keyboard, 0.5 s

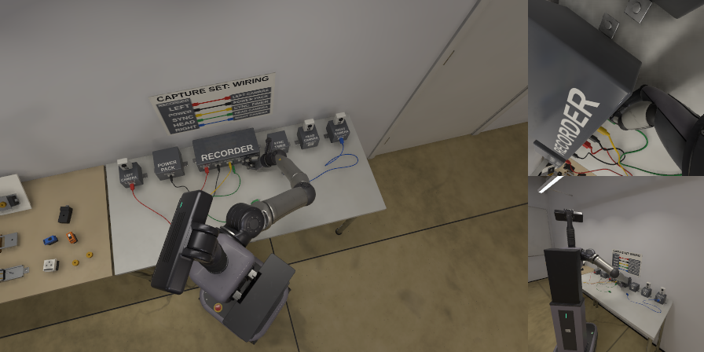R -80 1471 670, -99 7 8, 7 100 1, 0, tips 12 41 102, 19 39 104, 4 40 104, -8 34 50. Base. Camera 1514, 1 93 38, 100 -1 0

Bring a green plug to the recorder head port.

> d24 r25 s47 k1 l6 z21 thumb -4 -45 19 index 6 30 9 middle 1 29 10 ring 0 0 5
